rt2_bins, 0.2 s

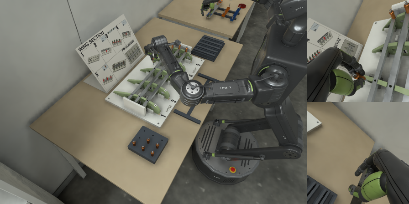R 475 -447 182, 0 1 -100, 100 -1 0, 11, tips 15 28 125, 15 65 126, 7 43 74, -10 40 66, -22 39 60. L 617 92 140, 7 -2 -100, -65 76 -6, 3, tips 15 -39 124, 24 -57 125, 5 -58 124, -10 -43 56, -22 -42 51. Base. Camera 239 909 884, 26 -56 -78, -90 -43 0

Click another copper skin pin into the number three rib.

0 128 128 128 128 128 128 226 128 128 128 128 128 128 128 128 128 128 128 128 128 128 128 130 122 117 128 128 128 255 128 128 128 128 128 128 128 128 128 128 128 128 128 128 128 128 128 128
